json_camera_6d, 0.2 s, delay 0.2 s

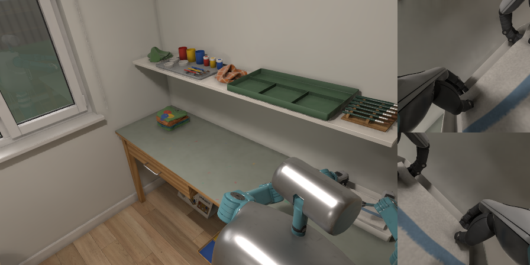R 872 345 1275, 33 63 71, 59 -72 36, 14, tips 15 33 125, 21 61 125, 4 62 125. L 742 278 1407, 37 66 66, -72 65 -24, 18, tips 15 -30 125, 21 -63 126, 4 -63 126. Base. Camera 1875, -9 -85 -52
{"right": {"position": [0.872, 0.345, 1.275], "rotation": [-0.739, -0.297, 0.605, 0.588, -0.722, 0.365], "gripper": 0.014, "thumb": [0.015, 0.033, 0.125], "index": [0.021, 0.061, 0.125], "middle": [0.004, 0.062, 0.125]}, "left": {"position": [0.742, 0.278, 1.407], "rotation": [0.586, 0.383, -0.714, -0.720, 0.650, -0.243], "gripper": 0.018, "thumb": [0.015, -0.030, 0.125], "index": [0.021, -0.063, 0.126], "middle": [0.004, -0.063, 0.126]}, "base": [0.000, 0.000, 0.000]}

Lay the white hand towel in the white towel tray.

{"right": {"position": [0.873, 0.328, 1.269], "rotation": [-0.739, -0.298, 0.604, 0.584, -0.732, 0.353], "gripper": 0.032, "thumb": [0.015, 0.020, 0.124], "index": [0.021, 0.068, 0.125], "middle": [0.004, 0.068, 0.125]}, "left": {"position": [0.743, 0.263, 1.401], "rotation": [0.587, 0.384, -0.713, -0.713, 0.662, -0.231], "gripper": 0.036, "thumb": [0.015, -0.018, 0.125], "index": [0.021, -0.069, 0.125], "middle": [0.004, -0.069, 0.125]}, "base": [0.000, 0.000, 0.000]}
